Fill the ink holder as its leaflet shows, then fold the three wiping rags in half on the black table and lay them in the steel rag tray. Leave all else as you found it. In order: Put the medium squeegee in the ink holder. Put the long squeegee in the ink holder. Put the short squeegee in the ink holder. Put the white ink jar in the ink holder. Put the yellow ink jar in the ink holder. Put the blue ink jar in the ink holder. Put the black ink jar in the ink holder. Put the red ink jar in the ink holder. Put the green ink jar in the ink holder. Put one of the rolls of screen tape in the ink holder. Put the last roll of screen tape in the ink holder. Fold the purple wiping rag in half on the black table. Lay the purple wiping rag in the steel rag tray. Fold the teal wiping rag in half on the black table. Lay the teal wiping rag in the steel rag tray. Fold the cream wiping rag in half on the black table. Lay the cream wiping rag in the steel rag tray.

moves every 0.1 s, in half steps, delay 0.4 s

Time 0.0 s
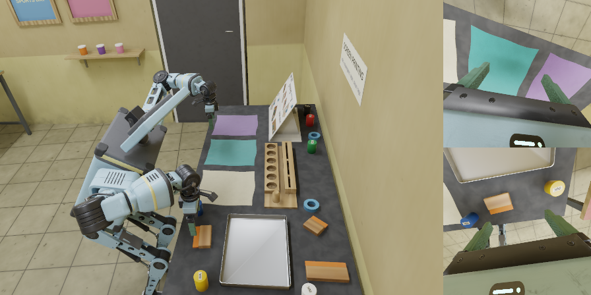C535 R459725457500600500495500400110e391669421 L472735648500600500505500600110e406680688

hold
E509498
E533492
E566484
E599475
E623469
E634466
E631468
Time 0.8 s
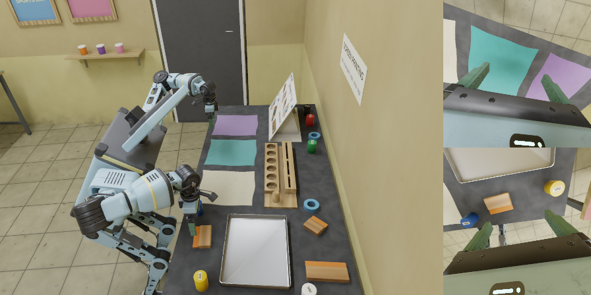C535 R459725457500600500495500400110e391669421 L472734648500600500505500600110e406680688

E613472
E583479
E548488
hold
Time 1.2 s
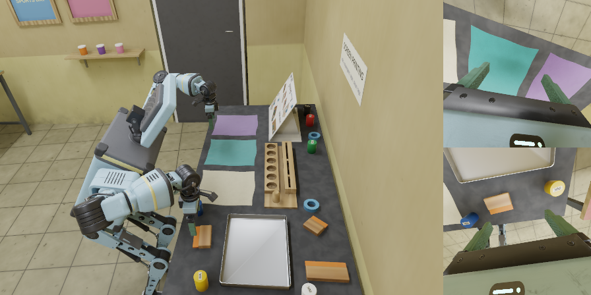C535 R459725457500600500495500400110e391669421 L472734648500600500505500600110e406680688

hold
hold
hold
hold
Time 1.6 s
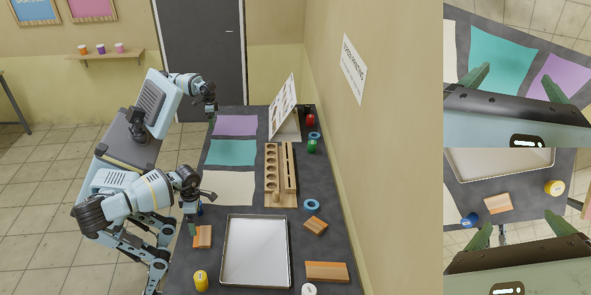C535 R459725457500600500495500400110e391669421 L472734648500600500505500600110e406680688

hold
E496501
E476508
E445518
E414529
E395535
E396534
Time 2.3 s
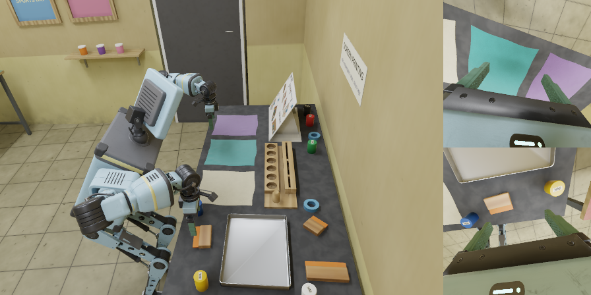C535 R459725457500600500495500400110e391669421 L472735648500600500505500600110e406680688

E418527
E451516
hold
hold
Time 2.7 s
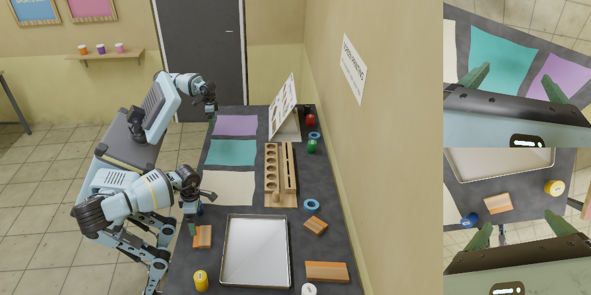C535 R459725457500600500495500400110e391669421 L472735648500600500505500600110e406680688

hold
hold
hold
hold
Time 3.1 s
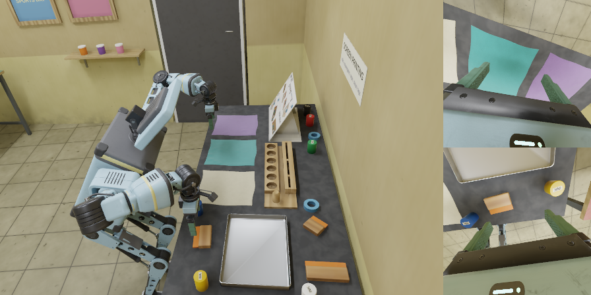C535 R459725457500600500495500400110e391669421 L472734648500600500505500600110e406680688

hold
R500500498
R498500496
R496500492
R493500486e486504495
R493500482502500498500e482504495
R491500480e480508491
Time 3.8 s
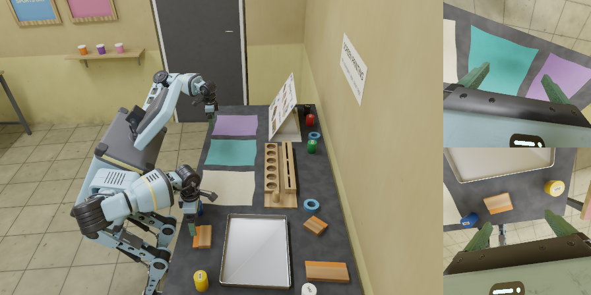C535 R459725457500600500495500400110e391669421 L472735648500600500505500600110e406680688

R489502477502498498500e477512489
R489504475502498498500e475514489
R487504475504498498500e473516487
R485506473504496498500e471518487
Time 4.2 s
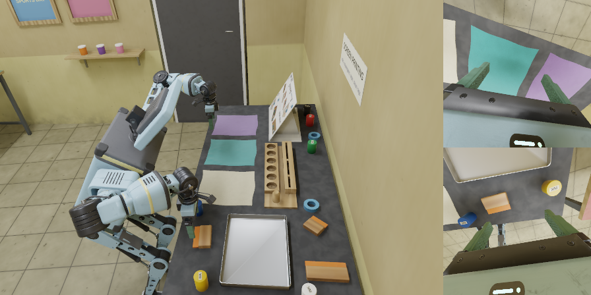C535 R458725454501600501495501400110e388670420 L472734648500600500505500600110e406680688

R483508471504496498500e469520488
R481512473504496498500e469526486
R483514475506494498500e471528485
R483516477506492498500e473532485
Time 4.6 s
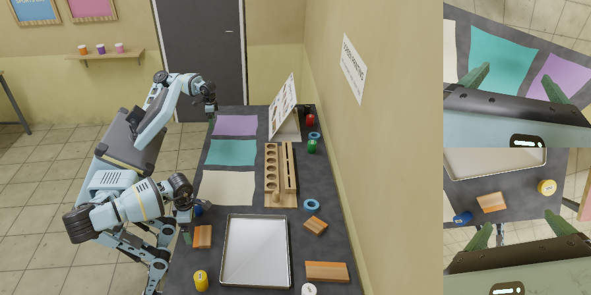C535 R455726448503600503496503400110e383674417 L472734648500600500505500600110e406680688

R483520481506490498500e475536485
R485522487508488498500e481540485
R488524491508486498500
R490526495508484496500
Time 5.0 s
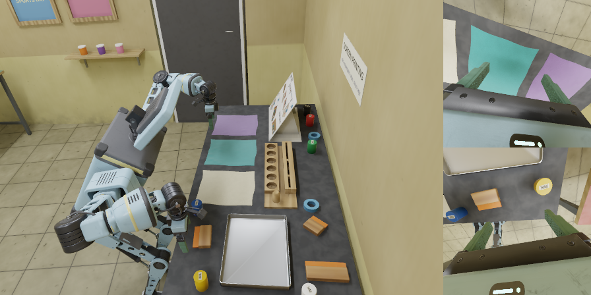C535 R451729442505600508501508400110e376679414 L472734648500600500505500600110e406680688

R490528500510482496500e487548487
R494530504510480498500e497552486
R499530510508476498500e505550488
R503528516508474496500e509548490
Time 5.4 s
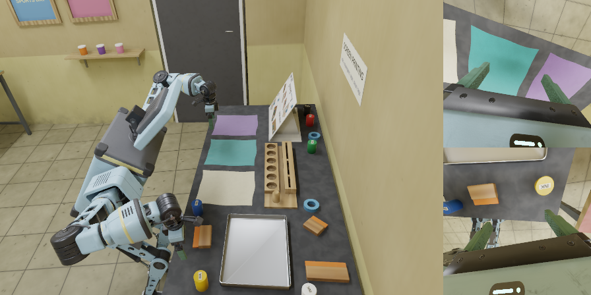C535 R448734440506599514511514402110e372688410 L472734648500600500505500600110e406680688

R505528522506474494500e514546491
R507526526506472494500e520544493
R510524532506468496500e528538495
R512520533504466496500e532534494
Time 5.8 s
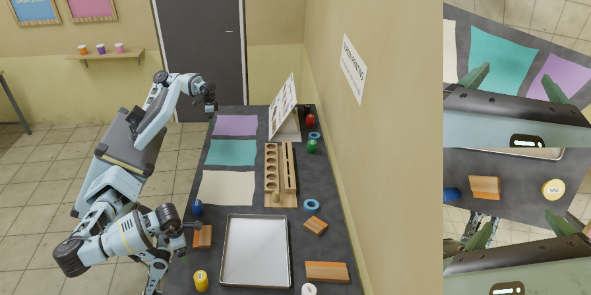C535 R447740441506597522528520406110e371699408 L472735648500600500505500600110e406680688

R514518533502466494500e534530498
R514514535500466494500e536528500
R514512537498466494500e540520500 Le500498498
R514510535498466492500e540512502
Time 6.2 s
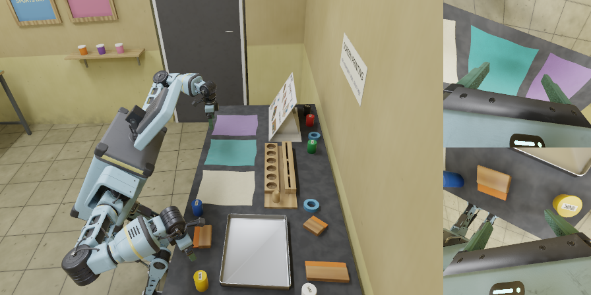C535 R449746447504596528550522416110e375709406 L472735648500600500505500600110e406680688

R516506539496460492500e546510502
R514504537494462494500e546502504
R512502531492466494500e540496506 Le500498498
R511500527492468492500e538490506
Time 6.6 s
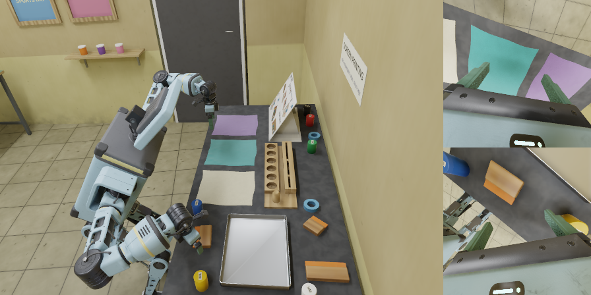C535 R452749455502596528569520430110e383714406 L472735648500600500505500600110e406680688

R509498524492470494500e534490506
R509498522490472495500e534486506
R509498520490474495500e530484506
R507494516490476497500e528482507
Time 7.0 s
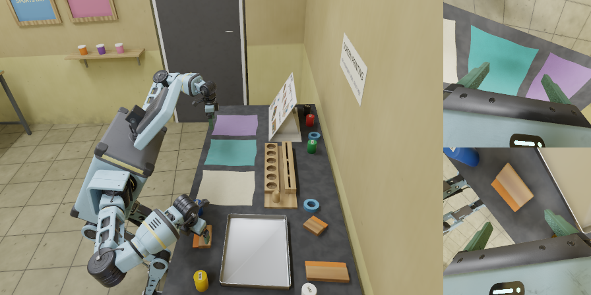C535 R454750462499597524586513450110e392715407 L472735648500600500505500600110e406680688

R507494512490478497500e526480509 Le498498500
R506496510490480497500e520480509
R504496508490482497500e516482507
R504494506490482499500e516480507
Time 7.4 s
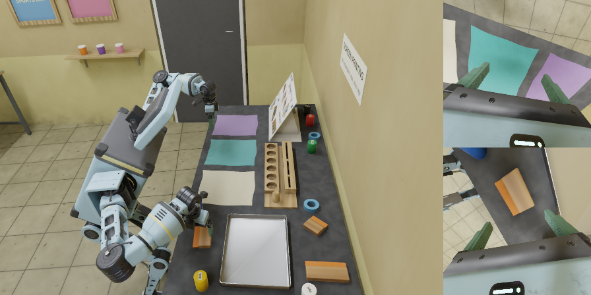C535 R457749467499599516596506472110e400712409 L472734648500600500505500600110e406680688

R504494504490486499500
R504496502492490498500
R502498502494490498500e506488504
R500498502496492498500
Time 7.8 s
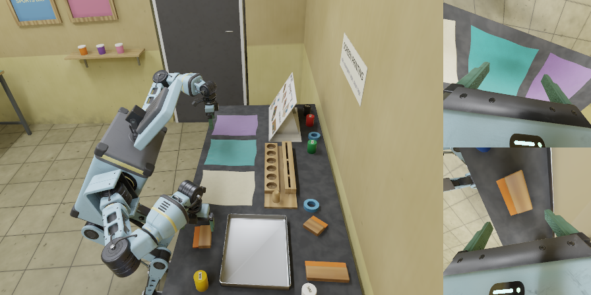C535 R458748469499600507599502486110e405708411 L472735648500600500505500600110e406680688

R500496500496496500500
R500498500498498500500
hold
hold
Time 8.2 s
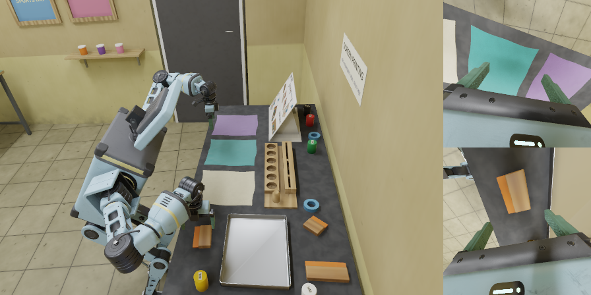C535 R459747470500600501600500495110e408705412 L472735648500600500505500600110e406680688

R502508500
R502516498500500500494
R502528498
R502540498500498500490e496504498
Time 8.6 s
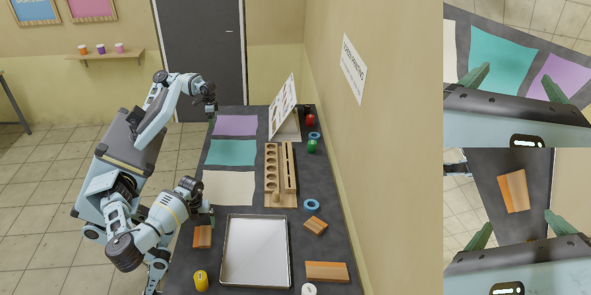C535 R459747470500600500600500496110e408704412 L472734648500600500505500600110e406680688

R500552498e498512498
R500556498e498518496 Le502504502
R500558498e498514498
R502552498e500514498
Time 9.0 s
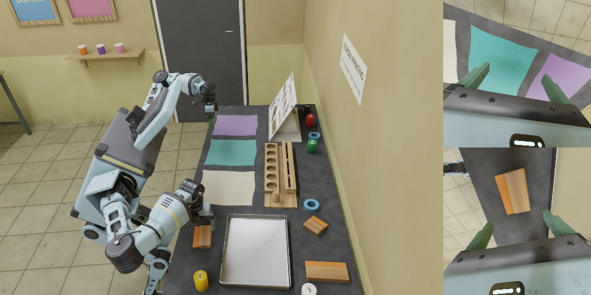C535 R459751469500600500600500496104e408705412 L472734648500600500505500600110e406680688

R502542498
R500534500
R500526500
R500522500
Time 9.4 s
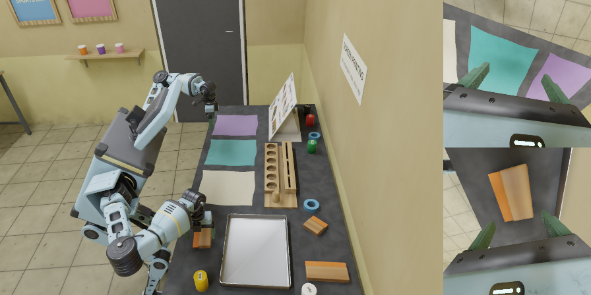C535 R459764469500600500600500497096e407708412 L472735648500600500505500600110e406680688

R500516500
R500510500
hold
hold
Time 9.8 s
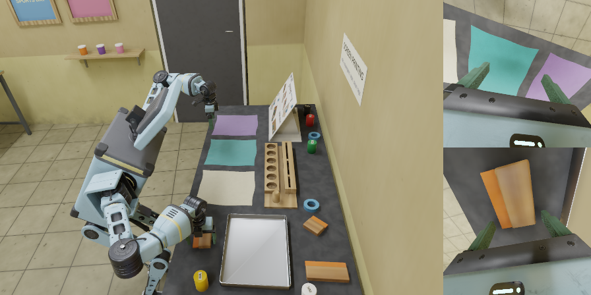C535 R459771469500600500600500497096e408711411 L472734648500600500505500600110e406680688

hold
R500502500
hold
R498504500
R498506500
R500506500
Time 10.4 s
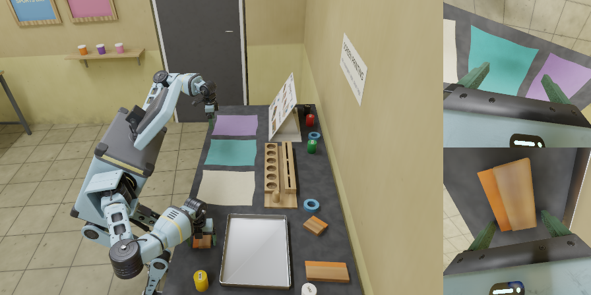C535 R459773469500600500600500497096e408712411 L472734648500600500505500600110e406680688

R500506500
hold
R500504498
R500506498
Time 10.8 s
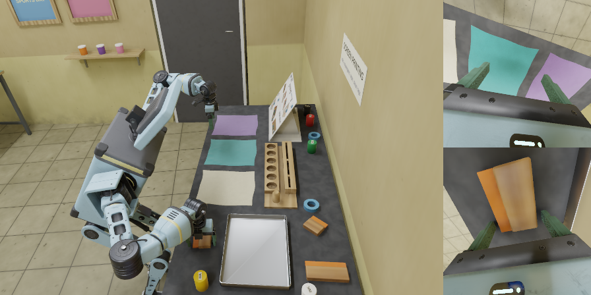C535 R459774469500600500600500497096e408712411 L472734648500600500505500600110e406680688

R500506500
R500500500
hold
hold
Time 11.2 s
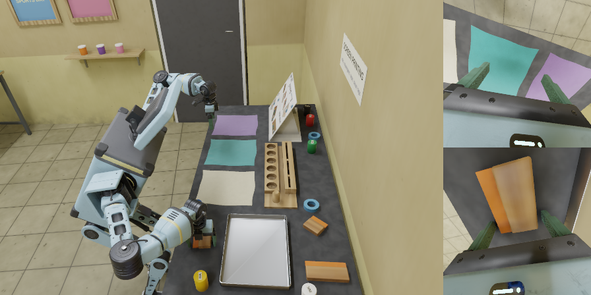C535 R459775469500600500600500497096e408712411 L472735648500600500505500600110e406680688

hold
hold
hold
R500498500
R500494500
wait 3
R500500500500500500460
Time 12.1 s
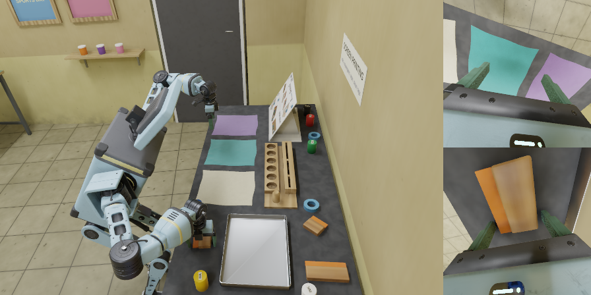C535 R459775469500600500600500497096e408712411 L472734648500600500505500600110e406680688

R500500500500500500460
R500500500500500500460
R500500500500500500460
R500500500500500500490
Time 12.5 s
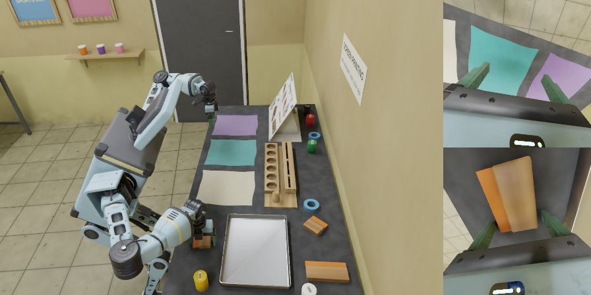C535 R459774469500600500600500497096e408712411 L472734648500600500505500600110e406680688

R500500500500500500490
R500500500500500500490
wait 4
R500494500
R500486500
R500474500
R500462500
R500450502
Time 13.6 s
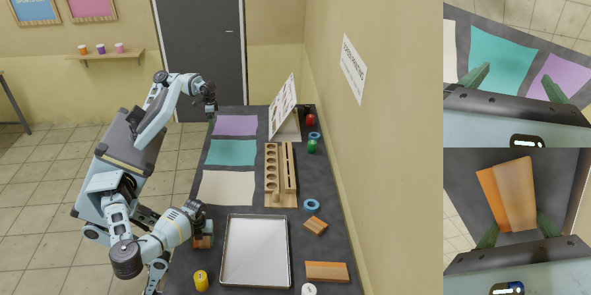C535 R459774469500600500600500497075e408712411 L472734648500600500505500600110e406680688

R500442502
R502440504500498498500
R504444510502496496500
R509450520504492494500
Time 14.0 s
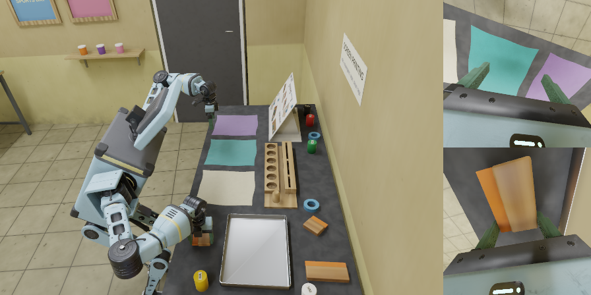C535 R459769469500600500600500497075e407711411 L472734648500600500505500600110e406680688

R513458527506488492500
R518468539509484488500e514484509
R522476549511480483500e517482511
R523480555511478481500
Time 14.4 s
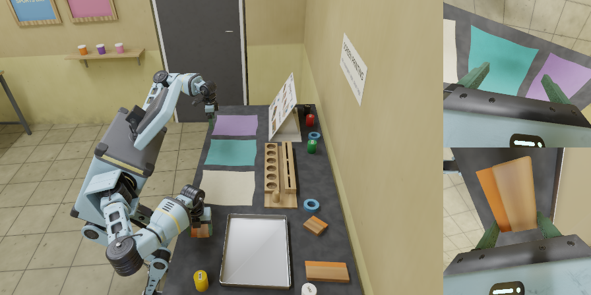C535 R459756470502600501600498499075e408707412 L472734648500600500505500600110e406680688

R523480557511476481500
R523480557511476481500
R523480557511478481500
R523480559511478481500
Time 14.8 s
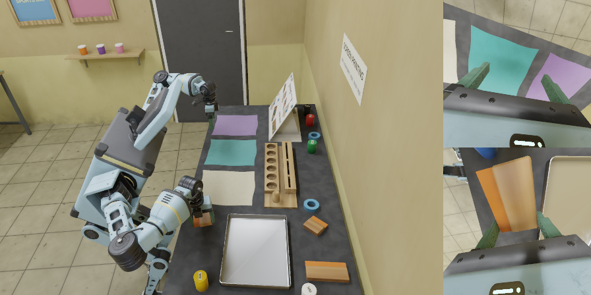C535 R463749478511599507599489510075e411704413 L472734648500600500505500600110e406680688

R523482559511476481500
R523480559513476481500e521496513
R523480559513476481500e521496513
R523480557511478479500e523496517
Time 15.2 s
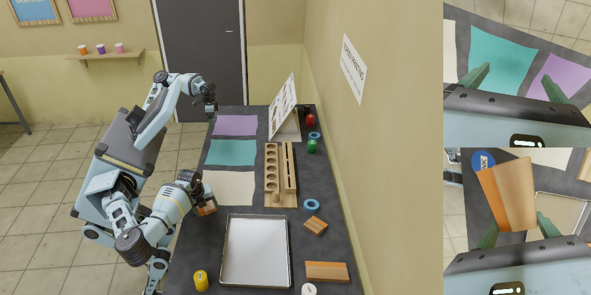C535 R468744491522596518593474526075e416703416 L472734648500600500505500600110e406680688

R521478557511478481500e523498515
R519476559511476481500e523498515
R519478559513476481500
R519480559513478481500
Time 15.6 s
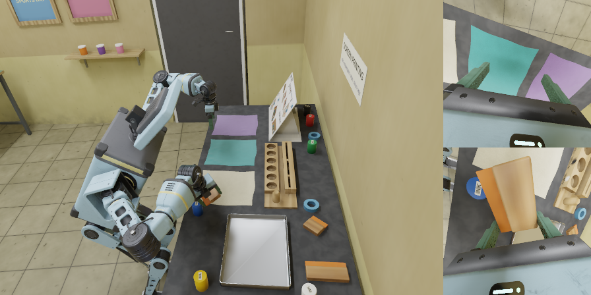C535 R474740504531590531582458539075e421702419 L472734648500600500505500600110e406680688

R521478557511478481500
R521480557511476481500
R521480557511476481500
R519480557511478481500e525506521
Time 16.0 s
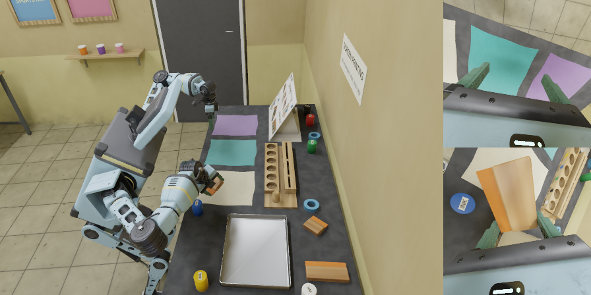C535 R478736517537582544567444549075e427702423 L472735648500600500505500600110e406680688

R519480553511480481500e523504521
R514482545509482486500e519504517
R510486536507484490500
R505490526506490492500
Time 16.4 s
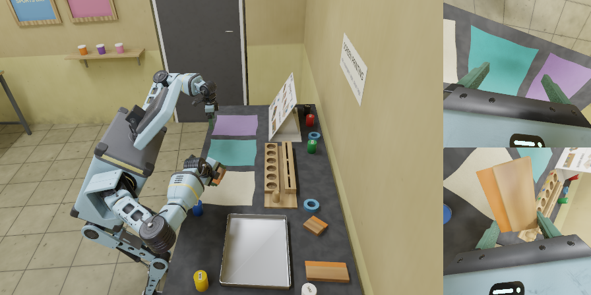C535 R483731530538572557549431554075e433704428 L472735648500600500505500600110e406680688

R505494516504494494500
R500496508
hold
hold
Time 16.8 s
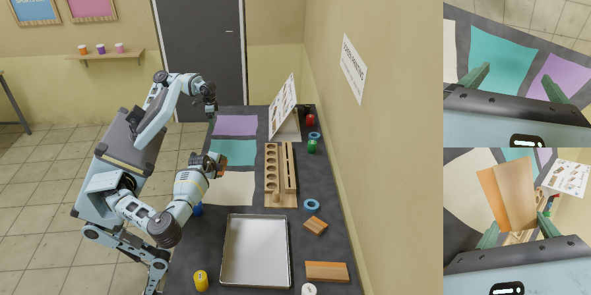C535 R486727540537564567533423555075e438704432 L472735648500600500505500600110e406680688

hold
hold
L498500502498498500500
L494502502496494502500
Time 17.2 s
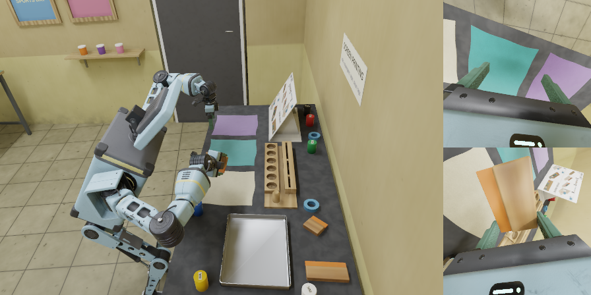C535 R486726542537562569529421555075e439705433 L472734648500600500505500600110e406680688

L488504505496490504500
L486506507494488504500
L482508507490484504500e485518511
R500500500 L478510505488480509500e479518513
L474510503487478511500e481522513
L474512503485474511500e479528515
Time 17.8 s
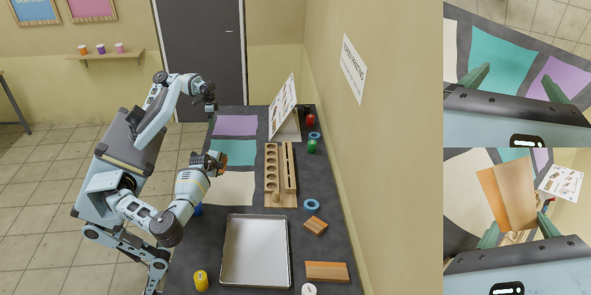C535 R486726542537562569529421555075e439705433 L470735649499600498501502600110e405682689

L472512499483472513500e479538517
L472514497481472515500e481544517
L474516493479470517500e481548517
L475514485477470519500e485550515
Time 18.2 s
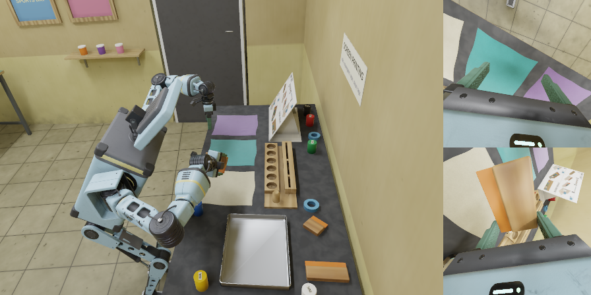C535 R486727542537562569529421555075e439705433 L466737650494599489486510599110e401686692

L475514479475470521500e489556513
L475516473475472525500
L476514467475476529500
Re500498500 L478510459476478531500e508564504
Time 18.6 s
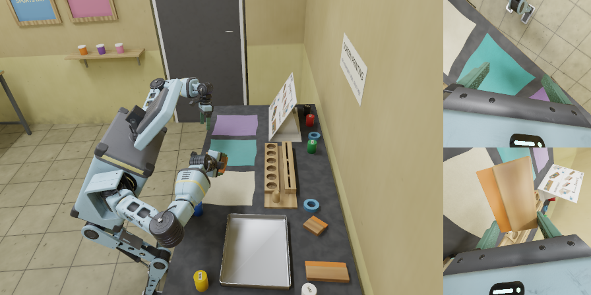C535 R487726542537562569529421555075e439705433 L460740649488595472463522590110e396696695

L480506453476482533500e518576501
L481502447476488535500e528570495
L483496441478492537500e537566488
L487494439482494539500e543566484
